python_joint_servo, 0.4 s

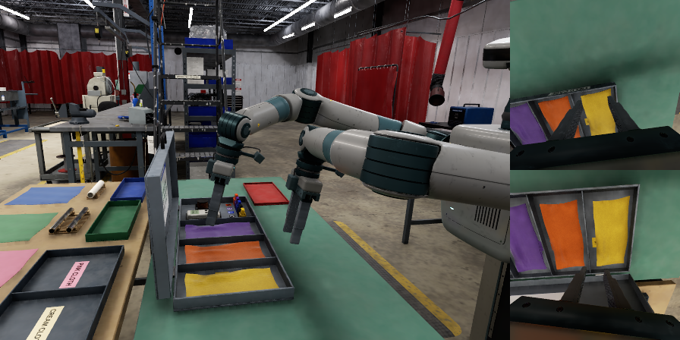R joints 111 28 -114 78 -79 71 -121, 769 -201 182, 24 1 -97, 20 98 5, 41. L joints 100 0 -93 94 -92 87 -87, 559 -135 152, 20 0 -98, 2 100 0, 61. Torso joints 659. Base. Camera 819 675 537, -18 -95 -24, -98 18 2
right.servo_j([1.932, 0.485, -1.995, 1.358, -1.379, 1.232, -2.119])
right.gripper.move(0.041)
left.servo_j([1.742, -0.003, -1.624, 1.644, -1.610, 1.514, -1.513])
left.gripper.move(0.061)
torso.move(0.659)
base.move(0.000, 0.000, 0.000)

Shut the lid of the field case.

right.servo_j([2.042, 0.588, -2.010, 1.460, -1.395, 1.219, -1.851])
right.gripper.move(0.040)
left.servo_j([1.766, 0.096, -1.622, 1.861, -1.631, 1.522, -1.427])
left.gripper.move(0.070)
